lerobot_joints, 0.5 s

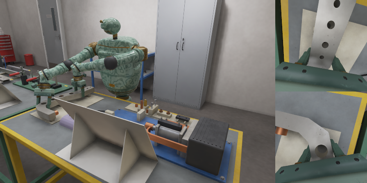R joints 77 10 -57 46 77 -82 -156, 718 -116 29, 36 19 -91, 46 -89 0, 57. L joints 96 -5 -103 81 116 -92 114, 436 -93 28, -1 0 -100, 0 100 0, 60. Torso joints 280. Base. Camera 1293 928 545, -80 -47 -36, -51 86 2
{"right_j1.pos": 77.3, "right_j2.pos": 9.7, "right_j3.pos": -57.1, "right_j4.pos": 45.7, "right_j5.pos": 77.1, "right_j6.pos": -81.9, "right_j7.pos": -155.6, "right_grip.pos": 52, "left_j1.pos": 96.3, "left_j2.pos": -4.8, "left_j3.pos": -102.5, "left_j4.pos": 81.3, "left_j5.pos": 116.0, "left_j6.pos": -92.1, "left_j7.pos": 113.8, "left_grip.pos": 55, "t1.pos": 280.3, "forward.pos": 0.0, "left.pos": 0.0, "turn_left.pos": 0.0}

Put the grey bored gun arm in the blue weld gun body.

{"right_j1.pos": 79.0, "right_j2.pos": 12.1, "right_j3.pos": -55.9, "right_j4.pos": 52.1, "right_j5.pos": 79.6, "right_j6.pos": -87.4, "right_j7.pos": -150.7, "right_grip.pos": 42, "left_j1.pos": 101.0, "left_j2.pos": -4.5, "left_j3.pos": -100.8, "left_j4.pos": 83.2, "left_j5.pos": 121.1, "left_j6.pos": -95.0, "left_j7.pos": 115.7, "left_grip.pos": 45, "t1.pos": 281.7, "forward.pos": 0.0, "left.pos": 0.0, "turn_left.pos": 0.0}
